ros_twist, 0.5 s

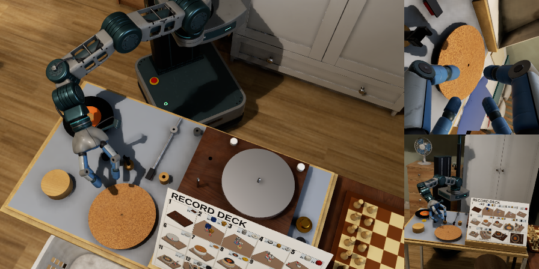R 597 -541 875, 83 3 -56, 42 -69 59, 58, tips 0 -38 158, 38 0 157, 0 39 157, -38 0 157. Base. Camera 1121 -487 2053, -40 20 -89, 43 90 1

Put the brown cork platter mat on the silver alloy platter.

twist: {linear: {x: 0.000, y: -0.004, z: -0.021}, angular: {x: 0.00, y: 0.00, z: 0.00}}
gripper: {position: 0.058}
thumb: {thumb_x: 0.000, thumb_y: 0.000, thumb_z: 0.000}
index: {index_x: 0.000, index_y: 0.000, index_z: 0.000}
middle: {middle_x: 0.000, middle_y: 0.000, middle_z: 0.000}
ring: {ring_x: 0.000, ring_y: 0.000, ring_z: 0.000}
cmd_vel: {linear: {x: 0.000, y: 0.000}, angular: {z: 0.000}}
